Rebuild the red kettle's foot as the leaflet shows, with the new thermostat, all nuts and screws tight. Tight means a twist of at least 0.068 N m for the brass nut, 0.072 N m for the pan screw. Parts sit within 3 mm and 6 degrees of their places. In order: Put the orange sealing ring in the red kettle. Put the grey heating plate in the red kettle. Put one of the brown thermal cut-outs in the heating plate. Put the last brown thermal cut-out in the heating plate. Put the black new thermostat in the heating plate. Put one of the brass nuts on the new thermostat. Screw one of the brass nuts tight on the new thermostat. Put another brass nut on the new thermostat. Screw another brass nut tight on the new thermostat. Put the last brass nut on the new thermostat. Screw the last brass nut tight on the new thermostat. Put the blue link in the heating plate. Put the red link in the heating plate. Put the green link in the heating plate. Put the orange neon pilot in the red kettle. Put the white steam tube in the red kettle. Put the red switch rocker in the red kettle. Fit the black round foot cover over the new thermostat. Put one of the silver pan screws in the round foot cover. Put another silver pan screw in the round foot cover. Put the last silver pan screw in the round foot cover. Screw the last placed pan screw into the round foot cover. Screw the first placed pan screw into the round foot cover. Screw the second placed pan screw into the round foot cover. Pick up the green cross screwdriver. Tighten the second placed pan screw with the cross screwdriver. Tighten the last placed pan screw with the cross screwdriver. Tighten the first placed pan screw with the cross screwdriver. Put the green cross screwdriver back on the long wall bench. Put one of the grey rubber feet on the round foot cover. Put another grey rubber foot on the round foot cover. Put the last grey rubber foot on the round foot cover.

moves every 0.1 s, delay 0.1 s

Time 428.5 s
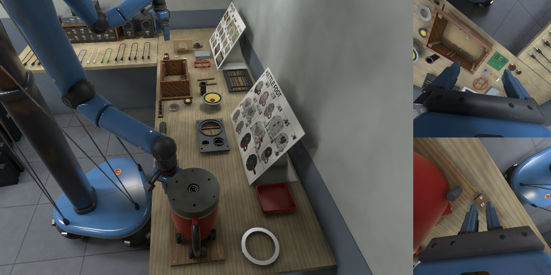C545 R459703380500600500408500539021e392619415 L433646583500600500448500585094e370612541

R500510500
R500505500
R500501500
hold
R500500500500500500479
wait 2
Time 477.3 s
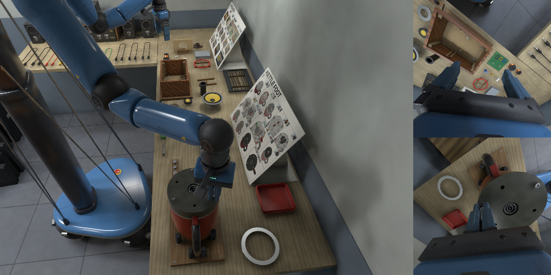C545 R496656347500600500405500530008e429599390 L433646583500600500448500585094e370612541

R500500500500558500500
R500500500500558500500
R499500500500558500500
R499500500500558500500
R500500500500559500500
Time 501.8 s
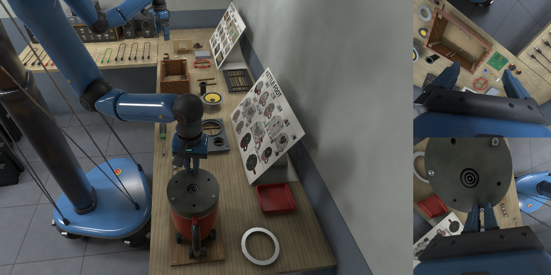C545 R480656369500600500400500499014e411613405 L433646583500600500448500585094e370612541

R500500500500489500500
R500500500500498500500
hold
hold
R500500500500504500500
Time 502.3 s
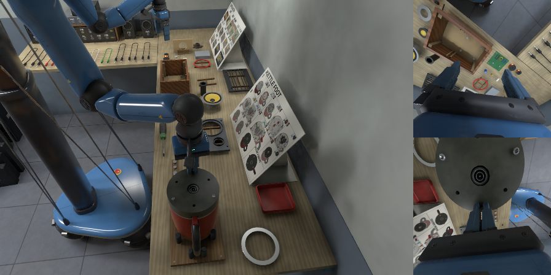C545 R480656369500600500402500479008e411613405 L433646583500600500448500585094e370612541

R500500500500525500500
R500500500500547500500
R500500500500556500500
R500500500500558500500
R500500500500559500500
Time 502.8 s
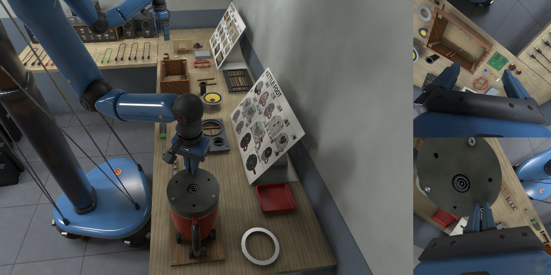C545 R480656369500600500412500548008e411613405 L433646583500600500448500585094e370612541

R500500500500559500500
R500500500500558500500
R500500500500558500500
R500500500500559500500
R500500500500558500500
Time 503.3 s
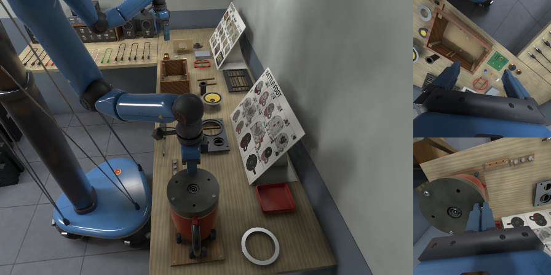C545 R480656369500600500505500600008e411613405 L433646583500600500448500585094e370612541

R500500500500558500500
R500500500500558500500
R500500500500559500500
R500500500500559500500
R500500500500558500500
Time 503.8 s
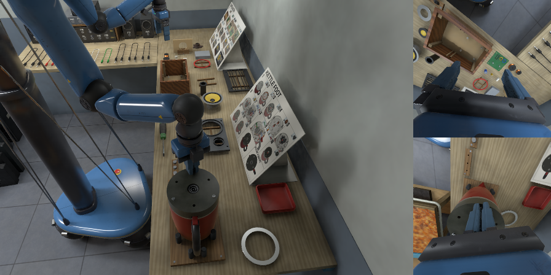C545 R480656369500600500592500539008e411613405 L433646583500600500448500585094e370612541

R500500500500558500500
R500501500500558500500
R500501500500559500500
R500501500500559500500
R500501500500558500500
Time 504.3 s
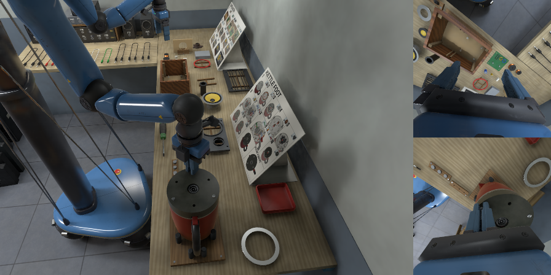C545 R480656369500600500575500434008e411613405 L433646583500600500448500585094e370612541

R500501500500558500500
R500501500500555500500
R500501500500534500500
hold
hold
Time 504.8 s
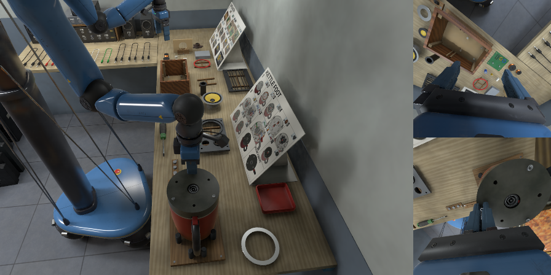C545 R480656369500600500500500400008e411613405 L433646583500600500448500585094e370612541

hold
R500501500500500500515
R500501500500500500506
hold
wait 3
R500501500500486500500
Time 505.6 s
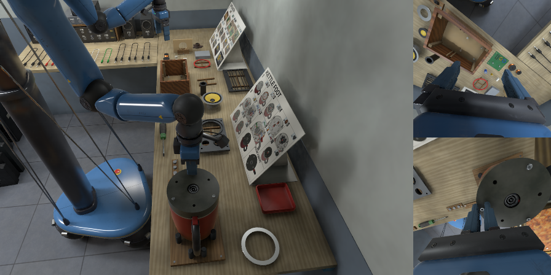C545 R480656369500600500499500400014e411613405 L433646583500600500448500585094e370612541

R500501500500462500500
R500501500500446500500
R499501499500442500500
R499501499500442500500
R500501499500442500500
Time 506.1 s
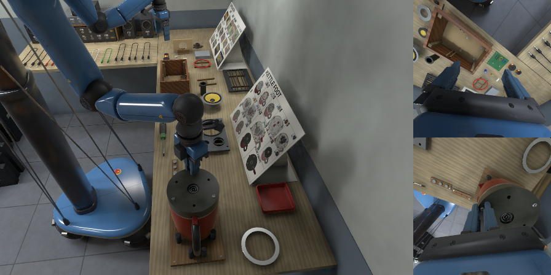C545 R480656369500600500573500431014e411613405 L433646583500600500448500585094e370612541

R500501499500442500500
R500501499500441500500
R500501500500441500500
R501501500500442500500
R500501499500442500500
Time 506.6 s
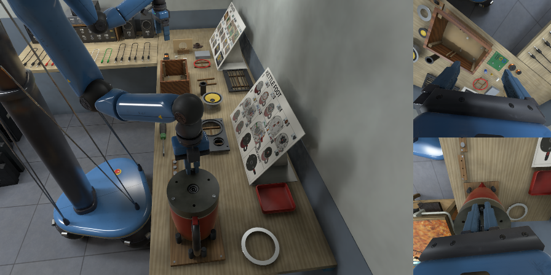C545 R480656369500600500594500535014e411613405 L433646583500600500448500585094e370612541

R500501499500442500500
R501501499500441500500
R501501499500441500500
R501501500500442500500
R500501501500442500500
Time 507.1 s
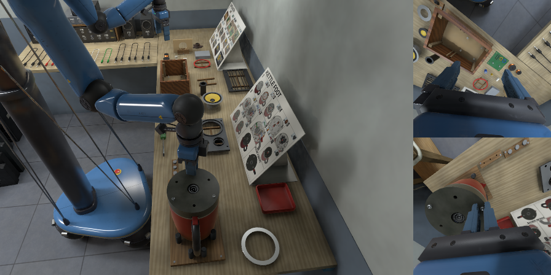C545 R480656369500600500509500600014e411613405 L433646583500600500448500585094e370612541

R500501501500441500500
R500501500500441500500
R500501499500442500500
R500501499500442500500
R500501500500442500500
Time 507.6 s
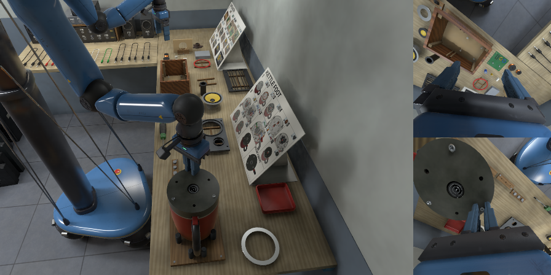C545 R480656369500600500415500552014e411613405 L433646583500600500448500585094e370612541

R500501500500441500500
R500501500500455500486
R500501501500478500500
hold
hold
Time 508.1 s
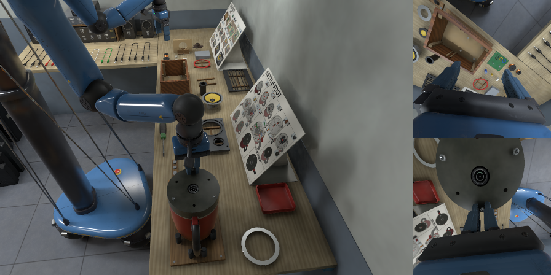C545 R480656369500600500402500479009e411613405 L433646583500600500448500585094e370612541

R500501500
hold
R500501500500514500500
R500501500500538500500
R500501500500554500500
R500501500500558500500
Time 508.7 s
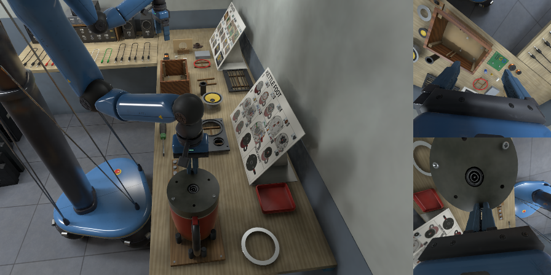C545 R480656369500600500400500505008e411613405 L433646583500600500448500585094e370612541

R500501500500559500500
R500501500500559500500
R500501500500560500500
R500501500500560500500
R500501500500559500500
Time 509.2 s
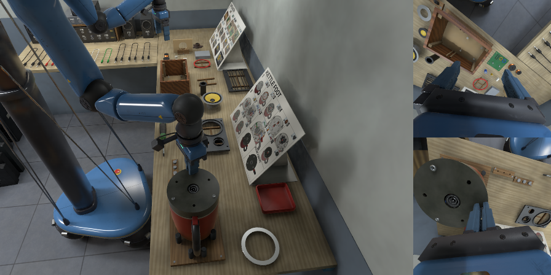C545 R480656369500600500460500592008e411613405 L433646583500600500448500585094e370612541

R500501500500559500500
R500501500500560500500
R500501500500560500500
R500501500500559500500
R500501500500559500500
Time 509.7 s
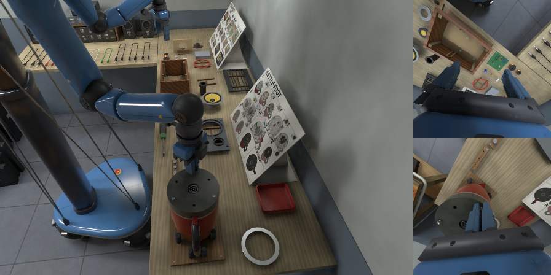C545 R480656369500600500565500576008e411613405 L433646583500600500448500585094e370612541

R500502500500559500500
R500502500500559500500
R500502499500559500500
R500502499500559500500
R500502500500560500500
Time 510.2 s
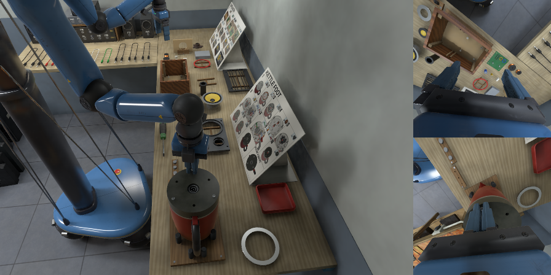C545 R480656369500600500597500475008e411613405 L433646583500600500448500585094e370612541

R500502500500559500500
R500502500500559500500
R499502500500559500500
R499502500500546500500
R500502500500522500500
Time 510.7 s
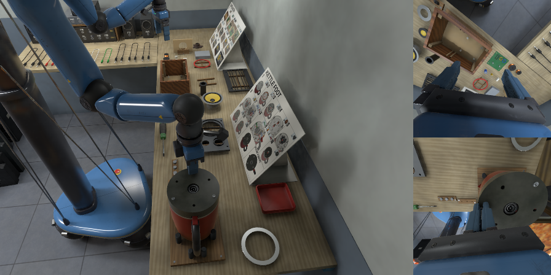C545 R480656369500600500519500402008e411613405 L433646583500600500448500585094e370612541

hold
hold
R500500500
hold
hold
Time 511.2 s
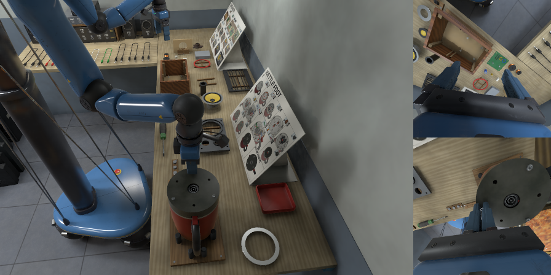C545 R480656369500600500500500400008e411613405 L433646583500600500448500585094e370612541

hold
R500500500500500500515
R500500500500500500506
hold
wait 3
R500500500500498500500
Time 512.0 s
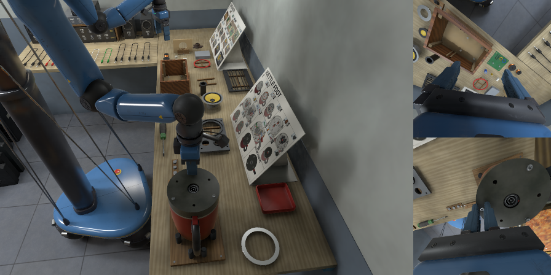C545 R480656369500600500500500400014e411613405 L433646583500600500448500585094e370612541

R500501500500480500500
R499502500500457500500
R499502500500445500500
R499502499500443500500
R500502499500442500500
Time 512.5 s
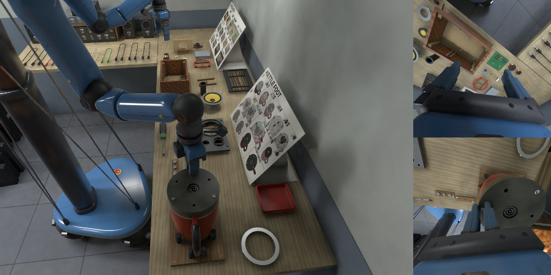C545 R480656370500600500552500415014e411613405 L433646584500600500448500585094e370612541

R500502498500441500500
R500502498500441500500
R500502499500442500500
R501502499500442500500
R500502499500441500500
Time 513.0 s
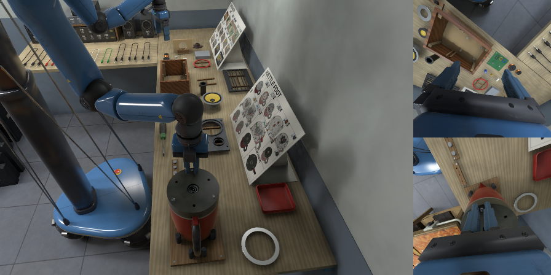C545 R480656370500600500600500509014e411613405 L433646583500600500448500585094e370612541

R501502499500441500500
R500502499500442500500
R501502499500442500500
R501502499500442500500
R501502499500441500500
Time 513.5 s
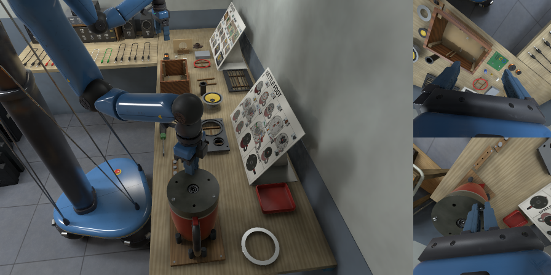C545 R480656370500600500535500593014e411613405 L433646584500600500448500585094e370612541

R501502499500441500500
R501502499500442500500
R500502500500442500500
R500502501500441500500
R501502500500442500500
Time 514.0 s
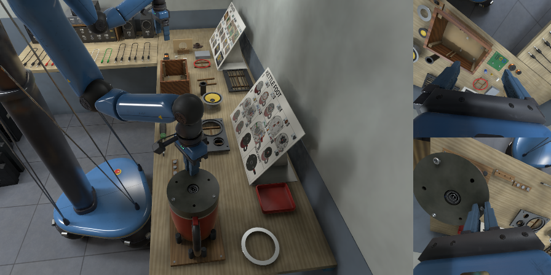C545 R480656369500600500431500573014e411613405 L433646583500600500448500585094e370612541

R501502499500442500500
R500502499500443500486
R500502500500461500500
R500502500500485500500
R500502500
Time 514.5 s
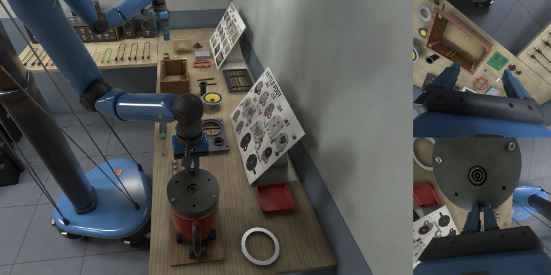C545 R480656369500600500402500482014e411613405 L433646583500600500448500585094e370612541

hold
R501502500
R501502500500502500500
R501502500500520500500
R501502500500544500500
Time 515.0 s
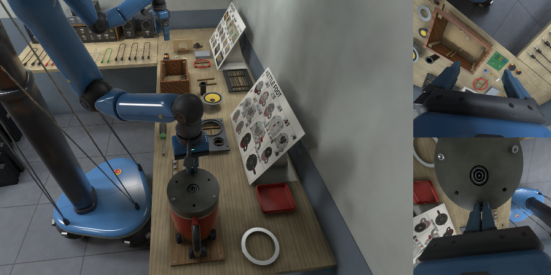C545 R480656369500600500401500484008e411613405 L433646583500600500448500585094e370612541

R501502500500556500500
R501502500500559500500
R500502500500560500500
R500502500500560500500
R500502500500560500500
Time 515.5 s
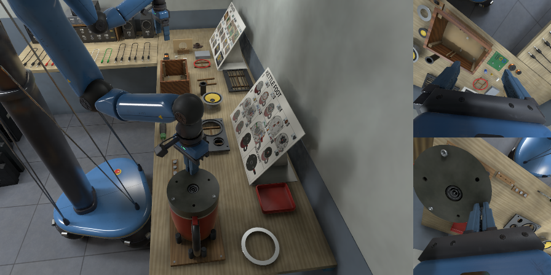C545 R480656369500600500437500578008e411613405 L433646583500600500448500585094e370612541

R500502500500560500500
R500502501500559500500
R500502501501560500500
R500502501501560500500
R500502501500559500500
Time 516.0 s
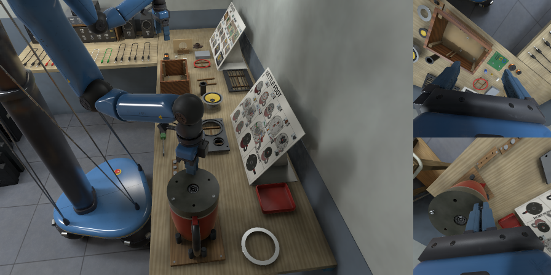C545 R480656369500600500543500590008e411613405 L433646583500600500448500585094e370612541

R500502501500559500500
R500502501500560500500
R500502501501560500500
R500502501501560500500
R500502501500559500500
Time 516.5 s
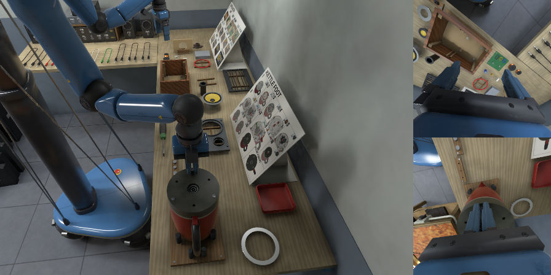C545 R480656369500600500600500501008e411613405 L433646583500600500448500585094e370612541

R500502501500559500500
R501502501500560500500
R501502501500559500500
R501502501500559500500
R501502501500558500500
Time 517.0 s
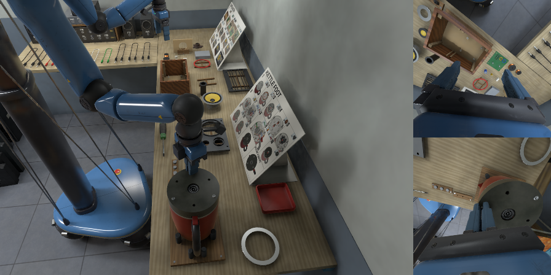C545 R480656369500600500545500411008e411613405 L433646583500600500448500585094e370612541

R501502501500540500500
R501502500500516500500
hold
hold
R501500500500500500500
hold
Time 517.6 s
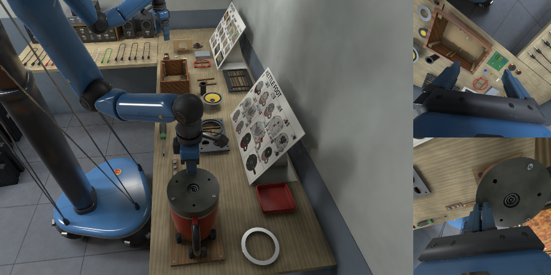C545 R480656369500600500501500400008e411613405 L433646583500600500448500585094e370612541

hold
hold
R500500500
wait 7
R500500500500500500514
R500500500500500500506
hold
hold
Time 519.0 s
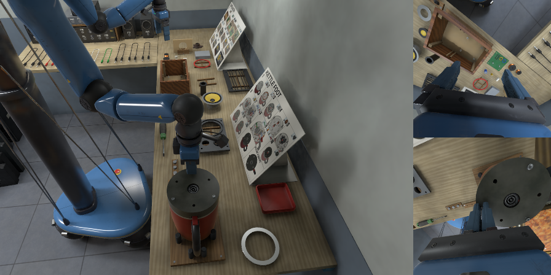C545 R480656369500600500501500400008e411613405 L433646583500600500448500585094e370612541

R500500500500499500500
R500501500500484500500
R501502500500460500500
R500502501500446500500
R500502501500442500500
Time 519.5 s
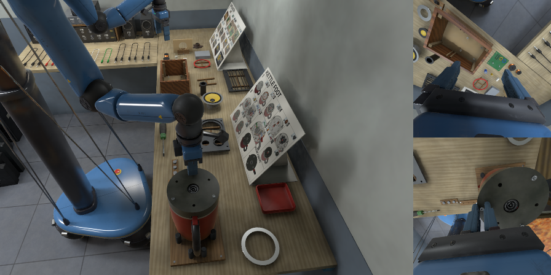C545 R480656369500600500530500404014e411613405 L433646583500600500448500585094e370612541

R500502499500442500500
R500502498500442500500
R499502498500442500500
R499502498500443500486
R500502498500460500500
